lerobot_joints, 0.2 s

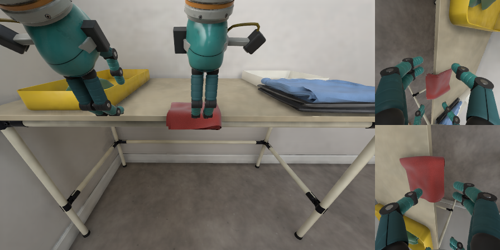R joints 107 44 -76 122 60 -93 -78, 472 -26 66, 44 0 -90, -90 0 -44, 60, tips 0 -39 145, 12 39 146, -12 38 146. L joints 63 46 -35 144 29 -115 -109, 460 148 82, 64 0 -77, 77 1 64, 55, tips 0 37 146, 12 -36 147, -12 -36 147. Torso joints 385. Base. Head 0 29. Camera 189 0 156, 88 0 -48, 0 -100 0
{"right_j1.pos": 107.4, "right_j2.pos": 44.2, "right_j3.pos": -76.5, "right_j4.pos": 122.5, "right_j5.pos": 60.3, "right_j6.pos": -92.7, "right_j7.pos": -78.3, "right_grip.pos": 48, "right_thumb_x.pos": 0.0, "right_thumb_y.pos": -38.8, "right_thumb_z.pos": 145.3, "right_index_x.pos": 11.5, "right_index_y.pos": 38.7, "right_index_z.pos": 146.3, "right_middle_x.pos": -11.5, "right_middle_y.pos": 38.3, "right_middle_z.pos": 146.2, "left_j1.pos": 63.0, "left_j2.pos": 46.3, "left_j3.pos": -35.0, "left_j4.pos": 143.9, "left_j5.pos": 29.0, "left_j6.pos": -115.0, "left_j7.pos": -108.8, "left_grip.pos": 44, "left_thumb_x.pos": 0.0, "left_thumb_y.pos": 36.8, "left_thumb_z.pos": 145.9, "left_index_x.pos": 11.5, "left_index_y.pos": -35.8, "left_index_z.pos": 146.8, "left_middle_x.pos": -11.5, "left_middle_y.pos": -35.7, "left_middle_z.pos": 146.8, "t1.pos": 385.4, "forward.pos": 0.0, "left.pos": 0.0, "turn_left.pos": 0.0, "pan.pos": 0.1, "tilt.pos": 28.6}

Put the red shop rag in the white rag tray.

{"right_j1.pos": 106.9, "right_j2.pos": 44.5, "right_j3.pos": -77.6, "right_j4.pos": 124.0, "right_j5.pos": 57.3, "right_j6.pos": -93.0, "right_j7.pos": -77.0, "right_grip.pos": 60, "right_thumb_x.pos": 0.0, "right_thumb_y.pos": -47.7, "right_thumb_z.pos": 145.3, "right_index_x.pos": 11.5, "right_index_y.pos": 46.7, "right_index_z.pos": 146.3, "right_middle_x.pos": -11.5, "right_middle_y.pos": 47.3, "right_middle_z.pos": 146.1, "left_j1.pos": 63.4, "left_j2.pos": 46.2, "left_j3.pos": -37.1, "left_j4.pos": 143.3, "left_j5.pos": 27.5, "left_j6.pos": -114.0, "left_j7.pos": -107.9, "left_grip.pos": 57, "left_thumb_x.pos": 0.0, "left_thumb_y.pos": 46.8, "left_thumb_z.pos": 145.9, "left_index_x.pos": 11.5, "left_index_y.pos": -45.8, "left_index_z.pos": 146.8, "left_middle_x.pos": -11.5, "left_middle_y.pos": -45.7, "left_middle_z.pos": 146.8, "t1.pos": 385.6, "forward.pos": -1.5, "left.pos": 0.0, "turn_left.pos": 0.0, "pan.pos": 0.1, "tilt.pos": 28.7}
